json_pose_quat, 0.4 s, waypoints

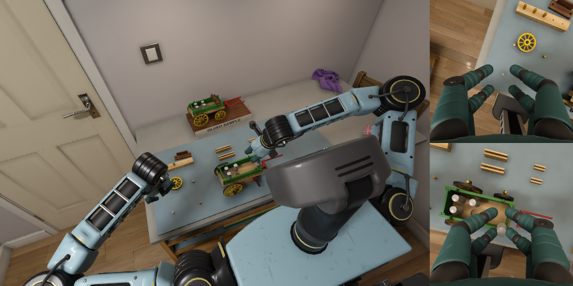R 420 -82 983, 41 8 -91, 24 -97 3, 9, tips 19 -13 131, 19 13 131, -19 14 131, -19 -14 131. L 402 299 985, 32 12 -94, 34 -94 0, 23, tips 19 20 131, 19 -20 131, -19 -20 131, -19 20 131. Base. Camera -38 188 1629, 66 -16 -74, -33 -94 -8
{"right": {"position": [0.420, -0.082, 0.983], "rotation": [0.013, -0.970, -0.121, -0.211], "gripper": 0.009, "thumb": [0.019, -0.013, 0.131], "index": [0.019, 0.013, 0.131], "middle": [-0.019, 0.014, 0.131], "ring": [-0.019, -0.014, 0.131]}, "left": {"position": [0.402, 0.299, 0.985], "rotation": [0.031, -0.970, -0.169, -0.171], "gripper": 0.023, "thumb": [0.019, 0.020, 0.131], "index": [0.019, -0.020, 0.131], "middle": [-0.019, -0.020, 0.131], "ring": [-0.019, 0.020, 0.131]}, "base": [0.000, 0.000, 0.000]}

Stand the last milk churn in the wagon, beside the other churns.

{"right": {"position": [0.431, -0.004, 0.963], "rotation": [0.013, -0.973, -0.085, -0.216], "gripper": 0.010, "middle": [-0.019, 0.006, 0.129], "ring": [-0.019, -0.007, 0.128]}, "left": {"position": [0.402, 0.300, 0.985], "rotation": [0.029, -0.970, -0.169, -0.171], "gripper": 0.024, "thumb": [0.019, 0.020, 0.132]}}
